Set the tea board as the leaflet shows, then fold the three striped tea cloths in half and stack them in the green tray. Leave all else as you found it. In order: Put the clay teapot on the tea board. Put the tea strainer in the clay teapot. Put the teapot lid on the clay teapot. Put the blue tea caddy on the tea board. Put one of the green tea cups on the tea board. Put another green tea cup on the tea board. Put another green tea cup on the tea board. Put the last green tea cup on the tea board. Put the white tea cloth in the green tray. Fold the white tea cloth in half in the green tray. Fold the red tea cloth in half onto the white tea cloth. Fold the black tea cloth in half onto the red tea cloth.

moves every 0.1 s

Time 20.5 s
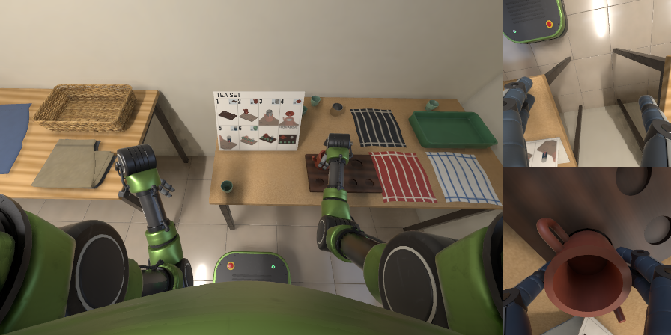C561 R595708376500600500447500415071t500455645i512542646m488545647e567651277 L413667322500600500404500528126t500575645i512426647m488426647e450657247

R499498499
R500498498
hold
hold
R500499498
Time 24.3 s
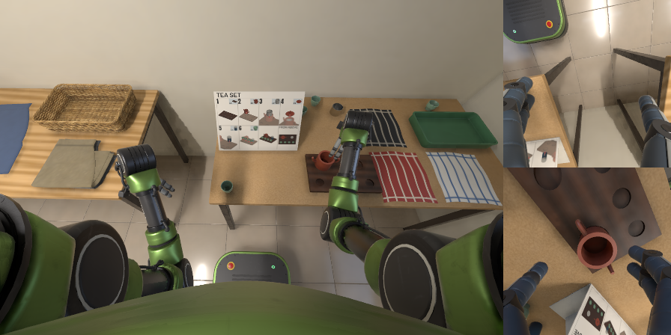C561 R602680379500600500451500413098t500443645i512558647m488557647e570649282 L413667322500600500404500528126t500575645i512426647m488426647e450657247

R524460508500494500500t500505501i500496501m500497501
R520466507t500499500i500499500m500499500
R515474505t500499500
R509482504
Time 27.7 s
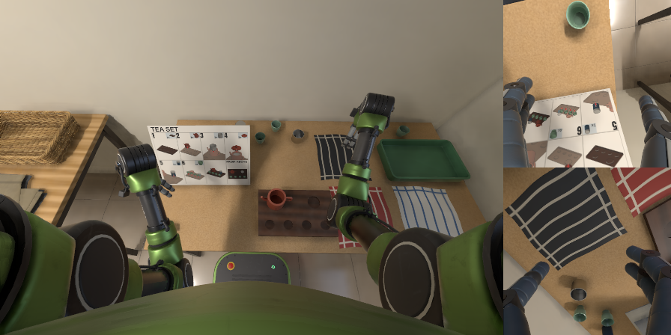C561 R609669383500600500454500411096t500443645i512556647m488556647e575645288 L413668323500600500404500528126t500575645i512426647m488426647e449658245

B551500500
B545500500
B536500500
B526500500
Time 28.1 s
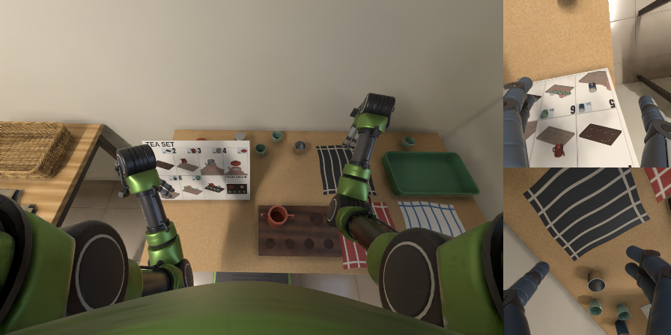C562 R606670381500600500454500411096t500443645i512556647m488556647e572646287 L410669321500600500404500528126t500575645i512426647m488426647e447659243

B515500500
hold
hold
hold
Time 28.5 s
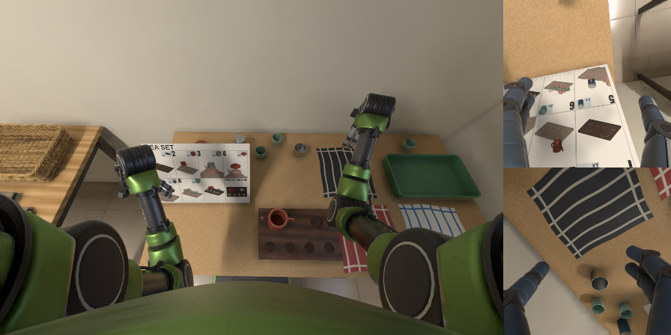C561 R606667380500600500455500411096t500443645i512556647m488556647e573644288 L411666320500600500404500528126t500575645i512426647m488426647e448657244

hold
hold
hold
hold
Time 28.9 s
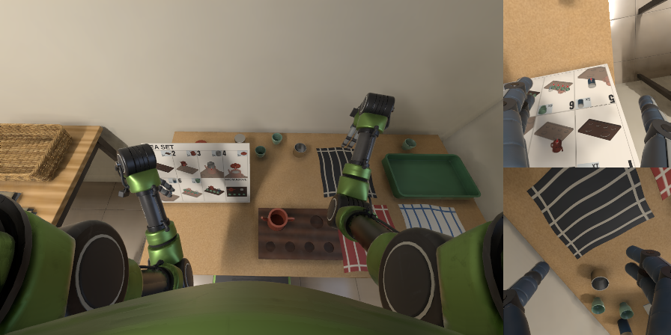C561 R606668381500600500455500411096t500443645i512556647m488556647e573644289 L411667321500600500404500528126t500575645i512426647m488426647e448657245

hold
hold
hold
hold
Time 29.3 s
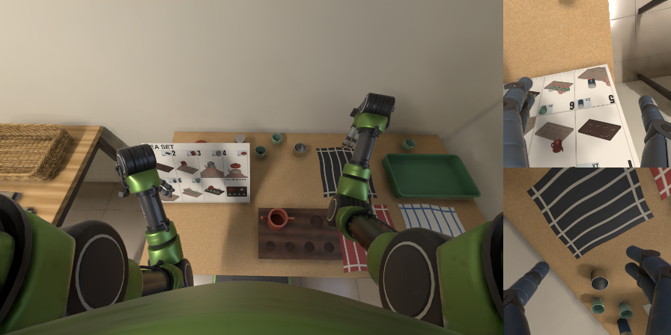C561 R601666381500600500454500411096t500443645i512556647m488556647e567643289 L405665321500600500404500528126t500575645i512426647m488426647e441656246

hold
R494503501
R488507503m500501500
R478513506t500504500i500498500m500498500
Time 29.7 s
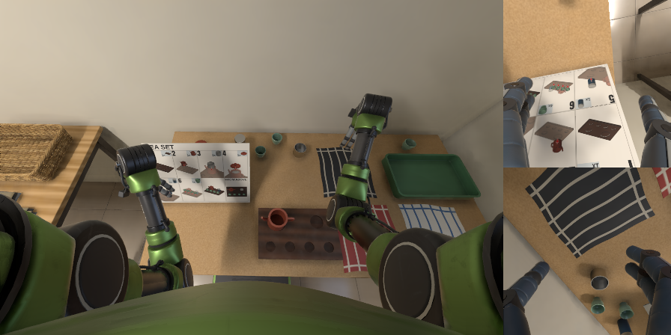C561 R604669382500600500455500411096t500443645i512556647m488556647e572644289 L411667321500600500404500528126t500575645i512426647m488426647e448657245

R469519509500501500500t500502500i500499500m500499500
R460524512t500505500i500496500m500497500
R455529513t500501500i500499500m500499500
R452530514500501500500t500503500i500498500m500499500
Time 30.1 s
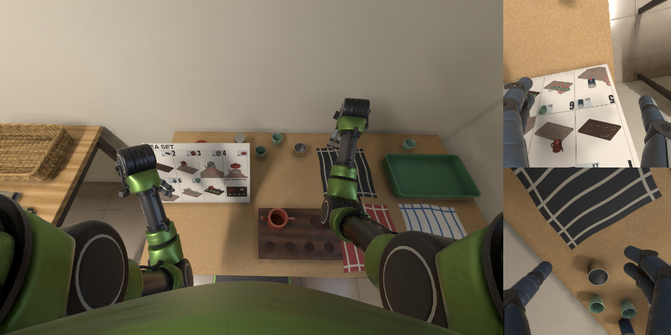C561 R586675385500600500453500412090t500447645i512553647m488554647e562644289 L405665321500600500404500528126t500575645i512426647m488426647e441656246

R451531514t500499500i500501500m500501500
R451531515501502500500i500499500m500499500
R451532515t500499500m500498500
R453534515t500504500i500498500
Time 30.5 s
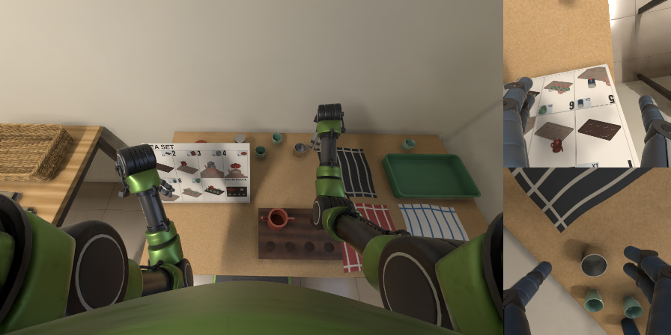C561 R576687391500600500452500412089t500446645i512553647m488553647e562645290 L411667321500600500404500528126t500575645i512426647m488426647e448657245

R456537514500501500500t500502500
R466541510t500504500i500497500m500498500
R476543507t500509500i500493500m500493500
R487541503t500501500i500499500m500500499
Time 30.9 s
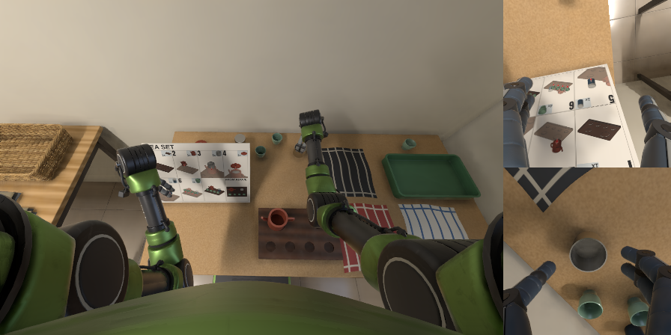C561 R566701394500600499452499412078t500453646i512548647m488549647e558644292 L411667321500600500404500528126t500575645i512426647m488426647e448657245

R495537500t500497500m500500499
R499529499t500495500i500502500m500501500
R500521499
R500512499
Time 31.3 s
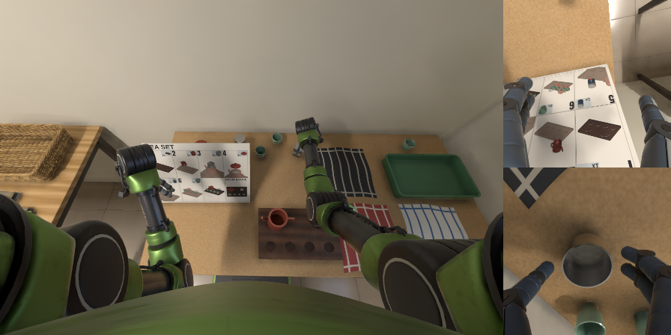C561 R565710395500600499452500412083t500449646i512550647m488550647e557643293 L411667321500600500404500528126t500575645i512426647m488426647e448657245

R500505499
hold
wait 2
Rt500505500i500496500m500495500
hold
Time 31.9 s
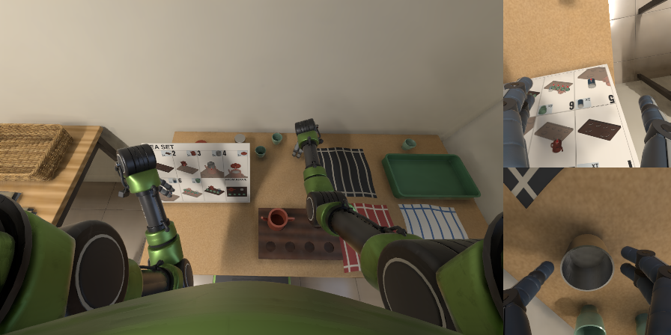C561 R565711394500600500452500412082t500450646i512549647m488549647e557643293 L411667321500600500404500528126t500575645i512426647m488426647e448657245

Rt500505500i500495500
Rt500505500i500495500m500495500
Rt500505500i500495500m500495500
Rt500505500i500495500m500495500
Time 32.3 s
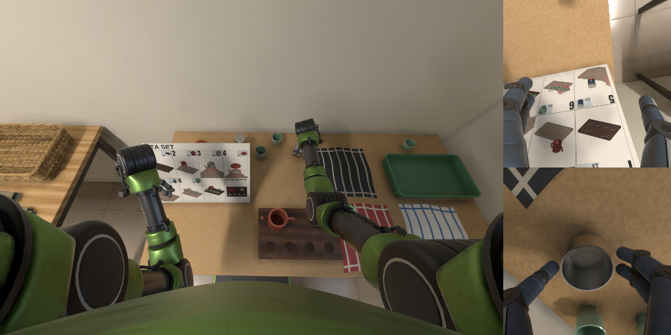C561 R565711394500600500452500412069t500456646i512543647m488543647e557643293 L411667321500600500404500528126t500575645i512426647m488426647e448657245

Rt500505500i500495500m500495500
Rt500505500i500495500m500495500
Rt500505500i500495500m500495500
Rt500505500i500495500m500495500
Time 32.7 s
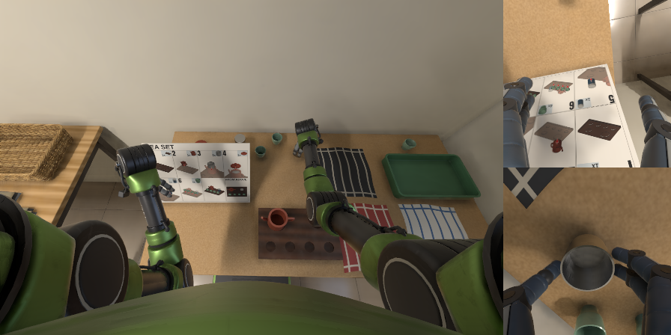C561 R565711394500600500452500412058t500462646i512538647m488537647e557643293 L411667321500600500404500528126t500575645i512426647m488426647e448657245

Rt500505500i500495500m500495500
Rt500501500i500499500m500499500
Rt500505499i500497499m500497499
Rt500509498i500494499m500494499
Rt500511498i500492499m500492499
hold
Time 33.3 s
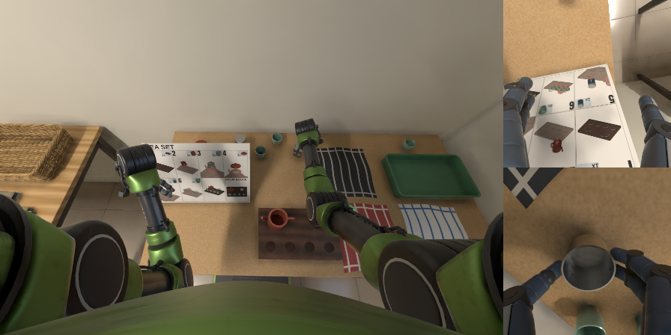C561 R565711394500600500452500412053t500465645i512536647m488535647e557643293 L411667321500600500404500528126t500575645i512426647m488426647e448657245

Ri500491499m500491499
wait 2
R500492499
R500484498
R500472497
R500462495
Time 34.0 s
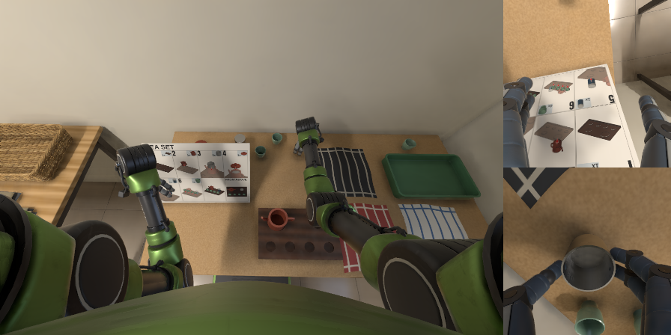C561 R565707394500600500452500412053t500465645i512536647m488535647e557643292 L411667321500600500404500528126t500575645i512426647m488426647e448657245

R500451494500499500500
R499445491
R495446482500497500500
R491452471500496500500
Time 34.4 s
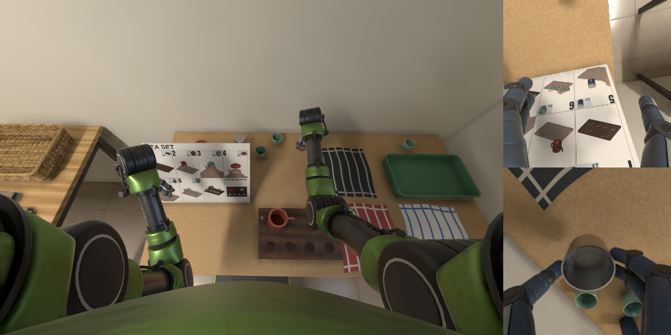C561 R564691392500600501453500412053t500465645i512536647m488535647e557645290 L411667321500600500404500528126t500575645i512426647m488426647e448657245

R485465459499494500500
R482477451499493500500
R479488445499492500500
R478495443499492500500
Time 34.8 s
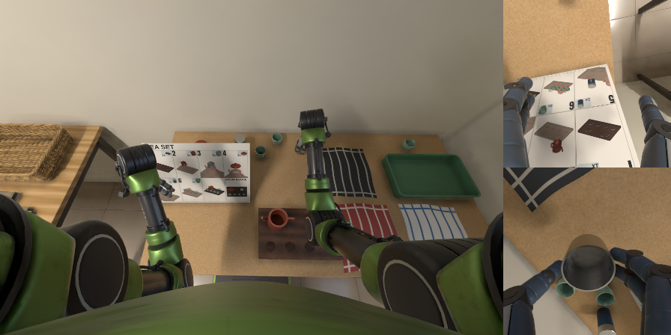C561 R559682378500600500459500409053t500465645i512536647m488535647e556650279 L411667321500600500404500528126t500575645i512426647m488426647e448657245

R477498442500492500500
R478499442500492500500
R478499441499492500500
R478498442499492500500
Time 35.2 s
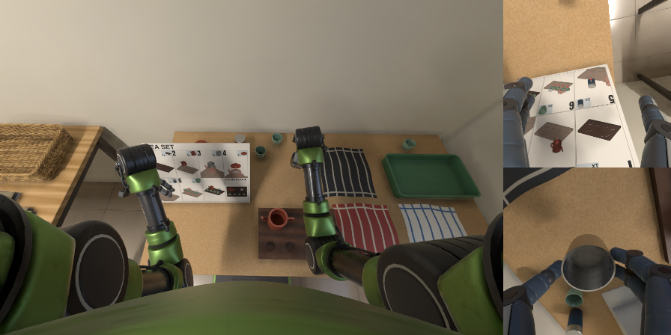C561 R546680359500600501467501406053t500465645i512536647m488535647e550654262 L405665321500600500404500528126t500575645i512426647m488426647e441656246

R478498442499492500500
R477498442499492501500
R478498442499492501500
R478498442499492501500
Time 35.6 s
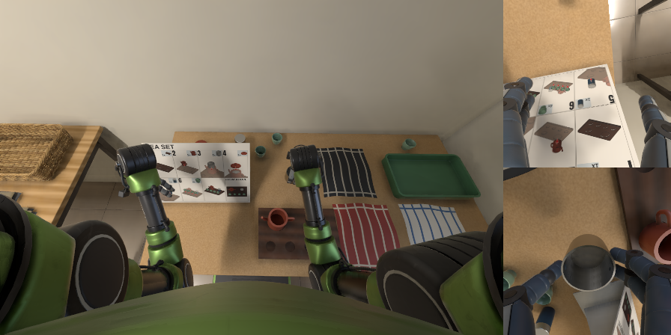C561 R538679341500600500476500403053t500465645i512536647m488535647e551656245 L405665322500600500404500528126t500575645i512426647m488426647e441656246

R478498443500492500500
R478498443500492500500
R478498442500492500500
R478499443499491501500
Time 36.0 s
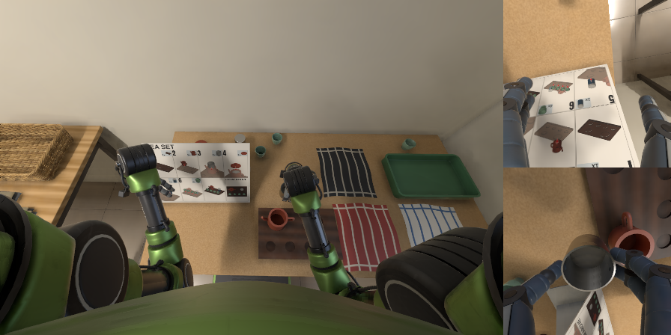C561 R531679323501600501484501401053t500465645i512536647m488535647e557654230 L405665322500600500404500528126t500575645i512426647m488426647e441656246

R479501445499491501500
R481505450499492501500
R486512461
R491518474
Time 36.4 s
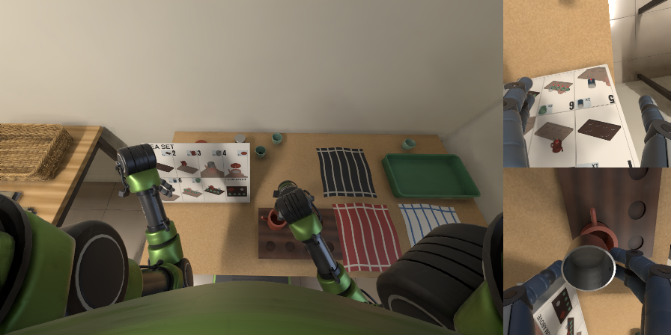C561 R525680307500600500493500400053t500465645i512536647m488535647e568651220 L405665322500600500404500528126t500575645i512426647m488426647e441656247

R495520486
R498518493
R499512497500499500500
hold
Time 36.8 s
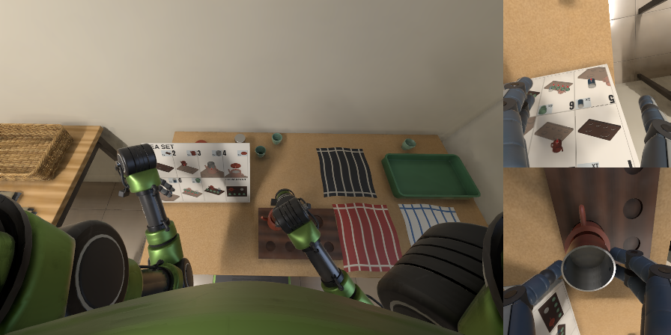C561 R523686303500600500494500400053t500465645i512536647m488535647e571649217 L405665322500600500404500528126t500575645i512426647m488426647e441656247

hold
hold
hold
R501501500
R501504500
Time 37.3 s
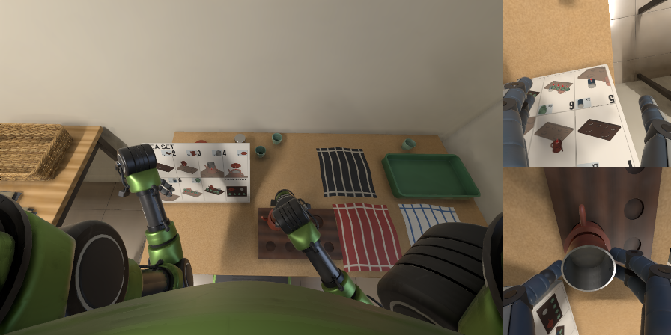C561 R523687303500600500495500400053t500465645i512536647m488535647e571649217 L405665322500600500404500528126t500575645i512426647m488426647e441656247

R501507500
R500509500
R500511500
R500511499
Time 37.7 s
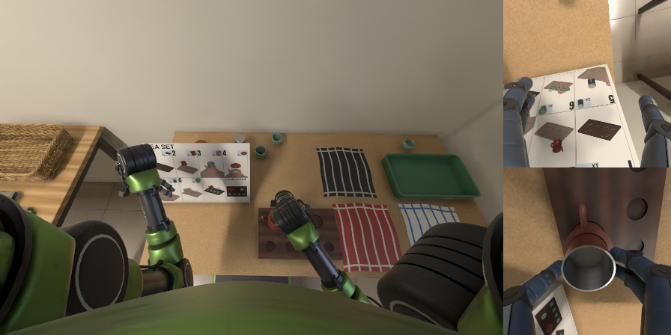C561 R523690303500600500495500400053t500465645i512536647m488535647e571649216 L405665322500600500404500528126t500575645i512426647m488426647e441656247

R500512499
R500511499
R500511499
R500511499
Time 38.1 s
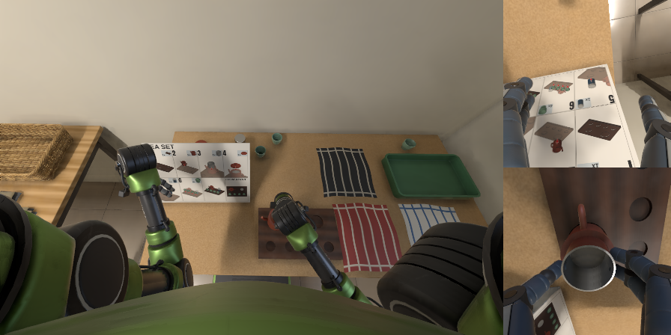C561 R524694303500600500495500400053t500465645i512536647m488535647e572649216 L405665322500600500404500528126t500575645i512426647m488426647e441656247

R500510500
R500510499
R500508499
R500505499
